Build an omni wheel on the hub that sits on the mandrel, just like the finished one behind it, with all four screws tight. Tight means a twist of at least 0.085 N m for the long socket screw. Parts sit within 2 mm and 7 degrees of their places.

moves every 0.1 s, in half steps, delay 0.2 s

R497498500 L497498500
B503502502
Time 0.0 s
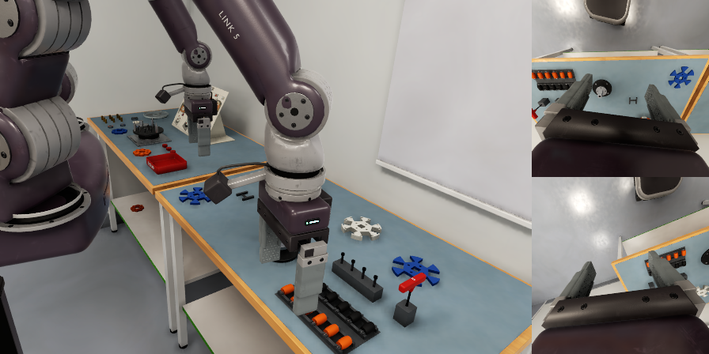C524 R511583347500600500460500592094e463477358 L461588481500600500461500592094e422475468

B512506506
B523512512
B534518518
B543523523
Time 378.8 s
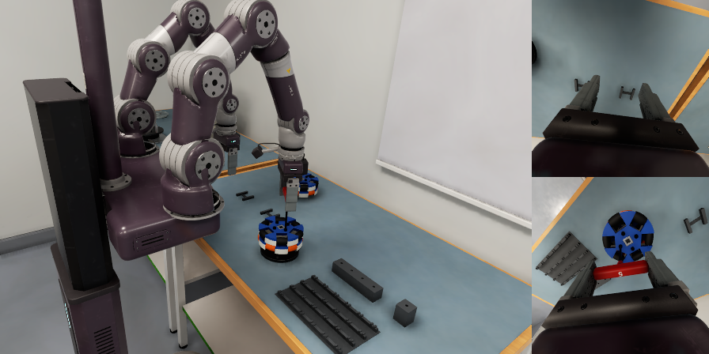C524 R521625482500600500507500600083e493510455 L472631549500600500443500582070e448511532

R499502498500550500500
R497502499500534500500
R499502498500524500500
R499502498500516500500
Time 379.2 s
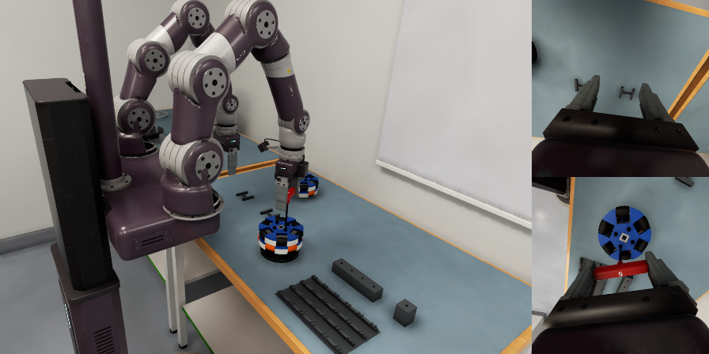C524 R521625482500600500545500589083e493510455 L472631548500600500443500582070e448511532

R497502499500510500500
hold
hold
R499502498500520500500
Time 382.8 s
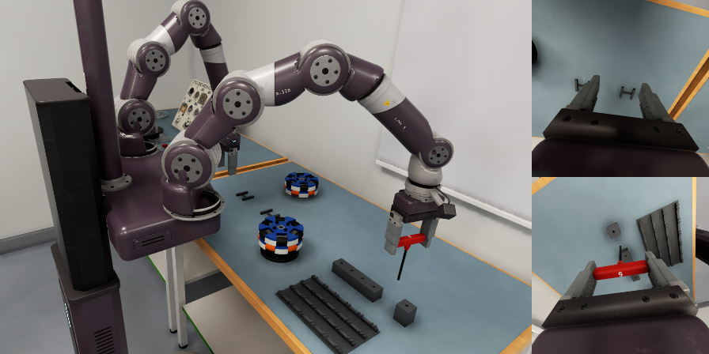C524 R587624423499600500412499452083e529529426 L472631548500600500443500582070e448511532

R506530494499490498500
hold
R496502500
hold
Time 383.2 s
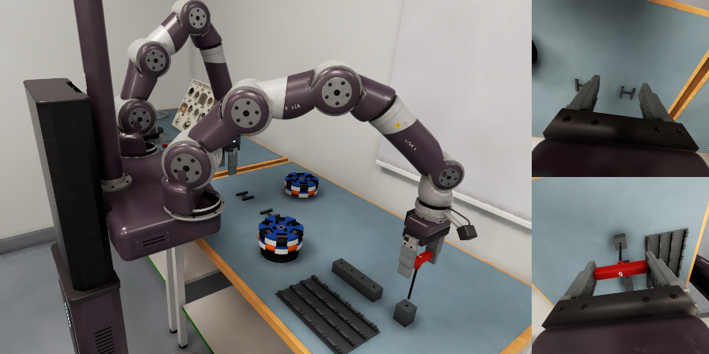C524 R590631421500600500418500442083e533535425 L472631548500600500443500582070e448511532

hold
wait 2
R499496503
R498496504
hold
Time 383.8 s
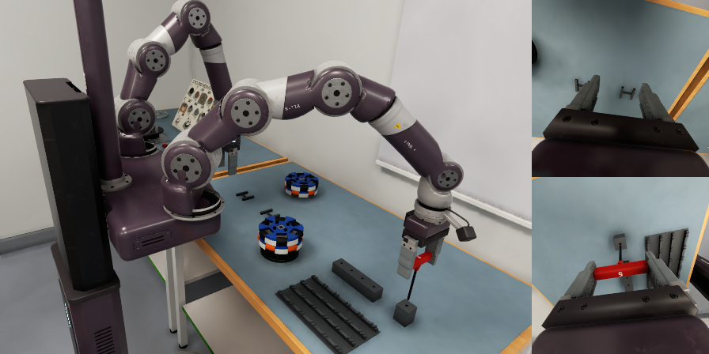C524 R590631421500600500418500442083e533535425 L472631548500600500443500582070e448511532

hold
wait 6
R497504499
R495512499
R496516500499500498500
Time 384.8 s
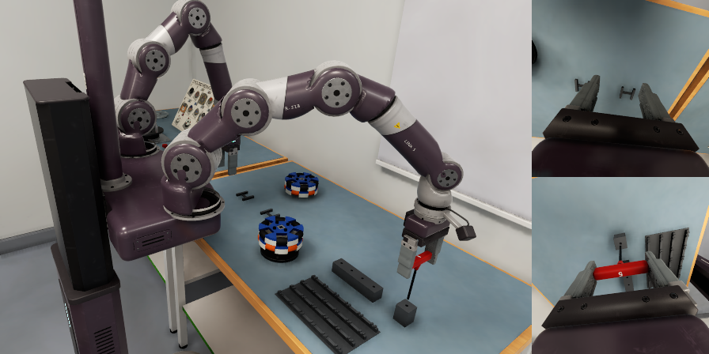C524 R590631421500600500418500442083e533535425 L472631548500600500443500582070e448511532

R497516499
R497516499
R497514499
R497508502
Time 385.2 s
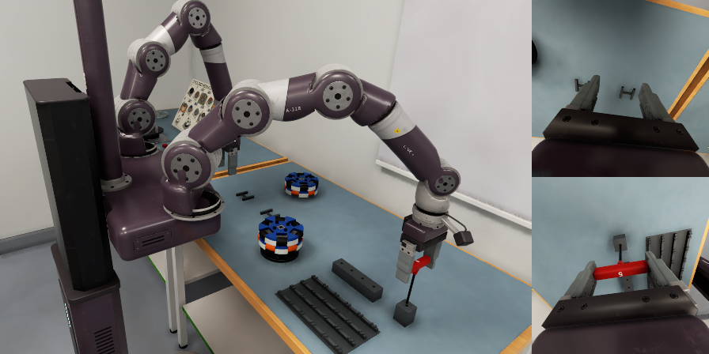C524 R590635421500600499418500442083e534537425 L472631548500600500443500582070e448511532

hold
hold
hold
R497520499
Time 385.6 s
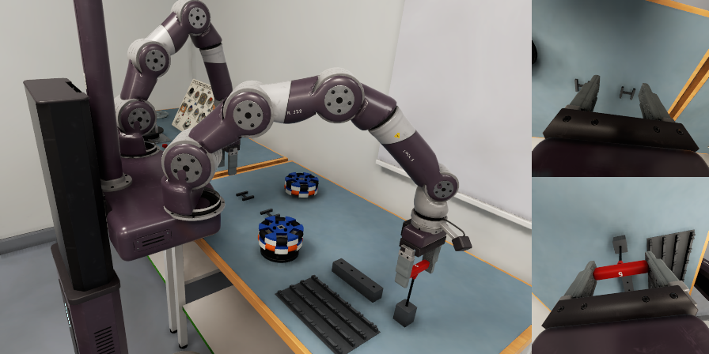C524 R590637421501600499418500442083e534538425 L472631548500600500443500582070e448511532

R497542499
R498544501
R497530502
R496514500
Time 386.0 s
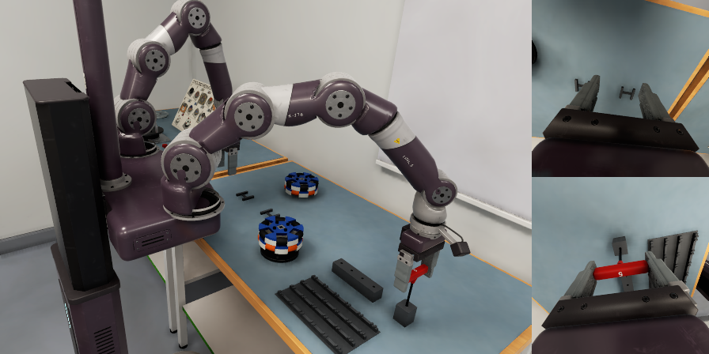C524 R590643421501600499418500442083e536542425 L472631548500600500443500582070e448511532

hold
hold
hold
R498498501500500500511
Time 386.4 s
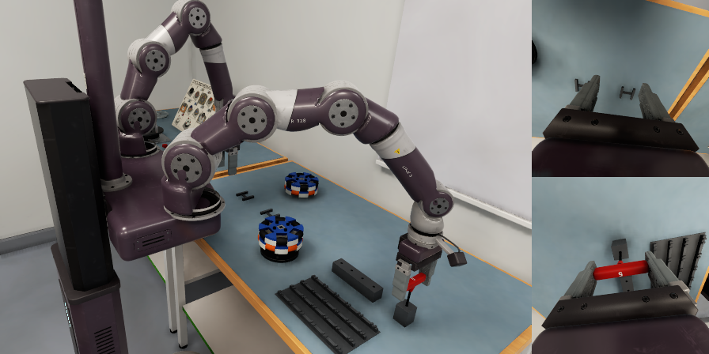C524 R590646421501600499418500442083e536543425 L472631548500600500443500582070e448511532

hold
hold
hold
R497494499
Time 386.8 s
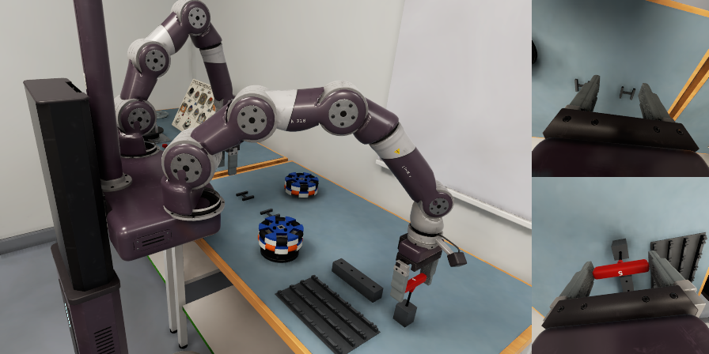C524 R590646421501600499418500442094e536544425 L472631548500600500443500582070e448511532

R497476499
R498456501
R497448502
R493450499
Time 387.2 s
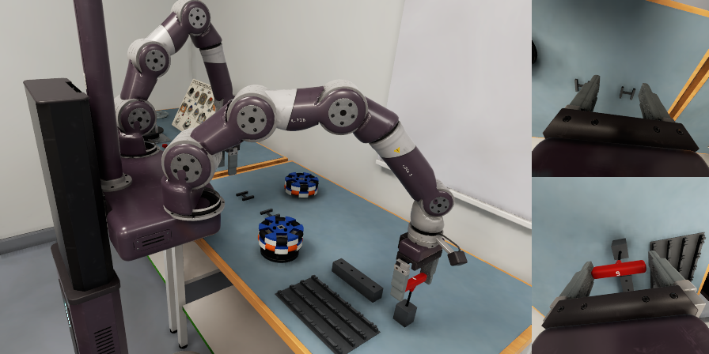C524 R590643421501600499418500442094e535541425 L472631548500600500443500582070e448511532

R474462494501500502500
R453474486
R427478477
R412474474
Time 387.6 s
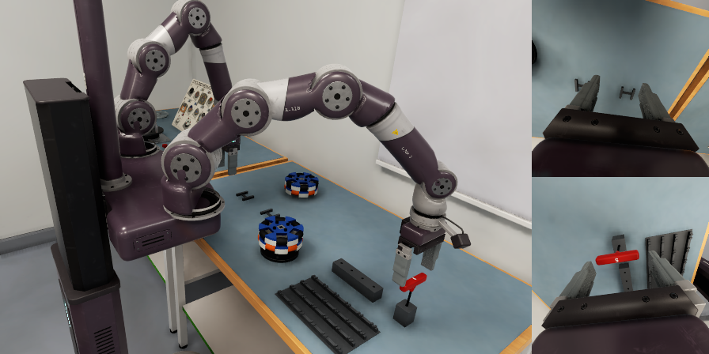C524 R585634419501600500418500443094e531533424 L472631548500600500443500582070e448511532

R420474477
R436480481
R458488487
R475494493
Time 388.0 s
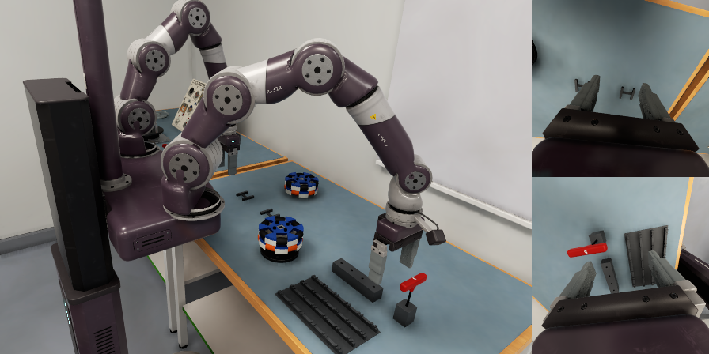C524 R571630415501600500418501442094e521522421 L472631548500600500443500582070e448511532

R489496497501500502500
hold
hold
hold
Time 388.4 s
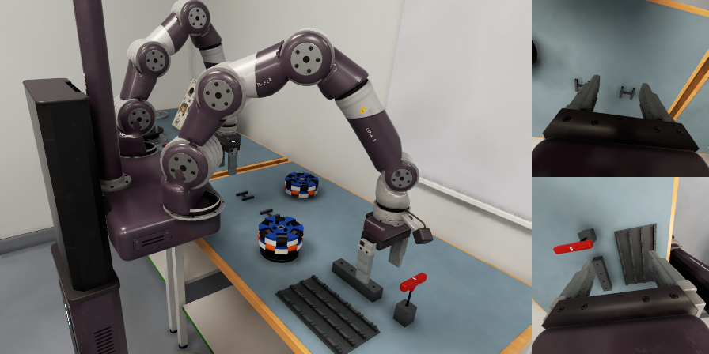C524 R567629414500600500418501442094e519521421 L472631548500600500443500582070e448511532

hold
hold
hold
hold
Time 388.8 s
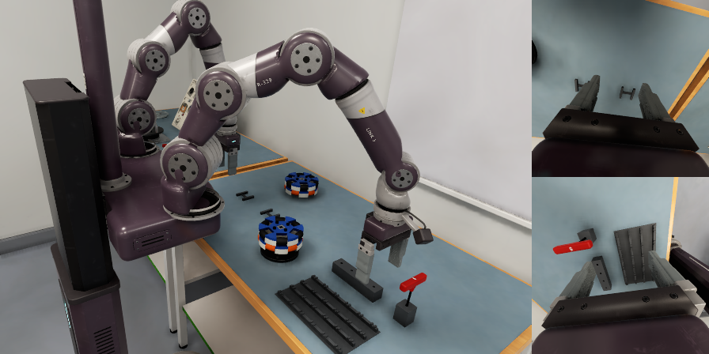C524 R566629414500600500418500442094e519521421 L472631548500600500443500582070e448511532

hold
hold
hold
hold
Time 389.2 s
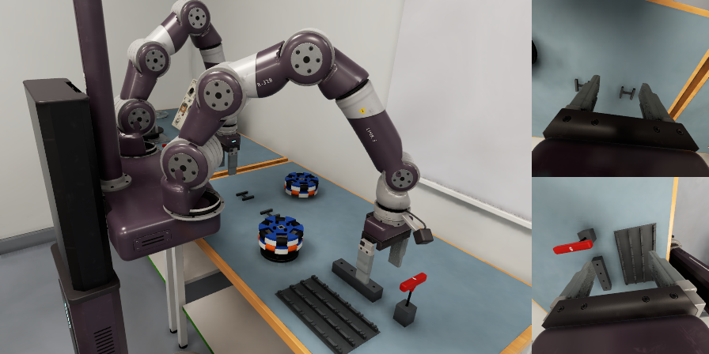C524 R567629414500600500418500442094e519521421 L472631548500600500443500582070e448511532

done
